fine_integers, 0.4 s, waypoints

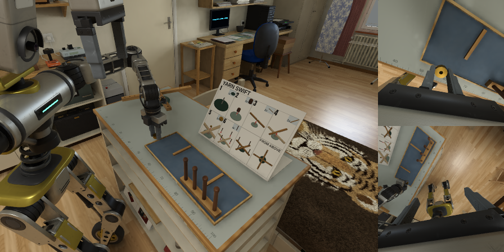R 386 -115 530, 0 0 -100, 0 -100 0, 110. L 365 215 95, 0 -1 -100, 81 -59 1, 28. Base. Camera 574 -520 661, -7 82 -57, 100 8 0
38620,-11549,53012,-31411,4,4,11000,36461,21511,9466,27903,14261,-11,2764,0,0,0

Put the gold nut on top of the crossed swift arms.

38620,-11531,53029,-31416,0,-2,11000,35302,28651,10841,24267,19883,-83,0,6,-2,-3
